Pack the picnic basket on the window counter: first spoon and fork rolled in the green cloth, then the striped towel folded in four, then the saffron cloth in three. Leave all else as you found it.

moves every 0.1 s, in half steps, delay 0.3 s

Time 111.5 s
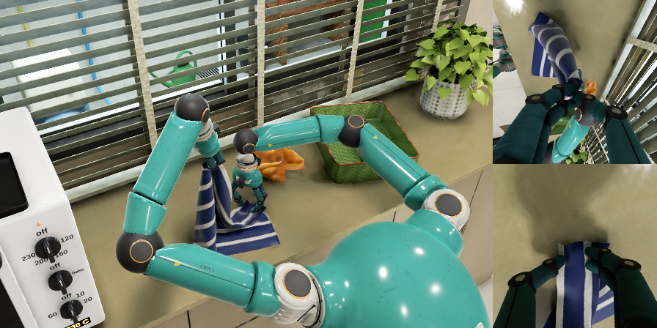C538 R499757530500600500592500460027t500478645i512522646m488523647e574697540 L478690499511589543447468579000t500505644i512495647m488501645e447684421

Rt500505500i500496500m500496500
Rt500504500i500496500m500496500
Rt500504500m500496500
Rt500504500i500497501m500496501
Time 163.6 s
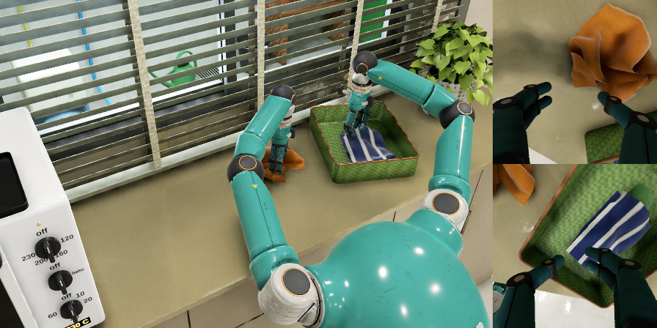C538 R585726585500600503569498573030t500476645i512523646m488523646e647693550 L526742563499600500530500595069t500544645i512457647m488457647e499696494

R469510509500552500500
R469510509500552500500
R469508509500550500500
R470506510500548500500
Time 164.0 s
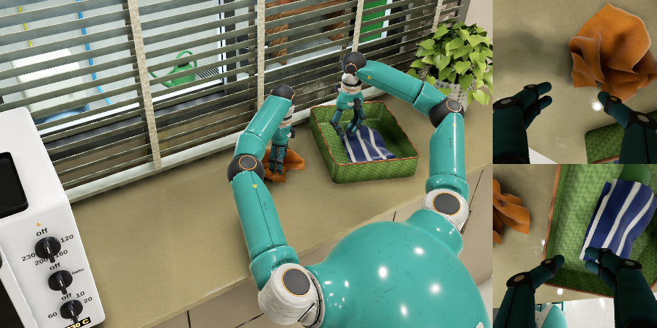C538 R578728587501600501592499540030t500476645i512523646m488523646e640692552 L526742563499600500530500595069t500544645i512457647m488457647e499696494

R472506509498546501500
R479506506498536501500
R487504503500522500500
R493502501500510500500
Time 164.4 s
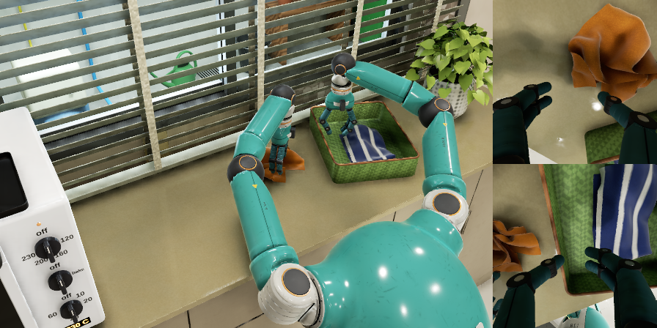C538 R571730589501600500600499502030t500476645i512523646m488523646e633693554 L526742563499600500530500595069t500544645i512457647m488457647e499696494

hold
hold
L504508502
L509520505
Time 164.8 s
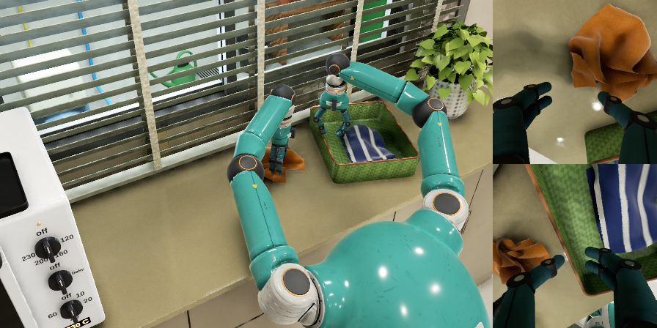C538 R567731590501600499599499483030t500476645i512523646m488523646e630693554 L526742563499600500530500595069t500544645i512457647m488457647e499696494

L516534508
L519544508
L516548505
L509544498
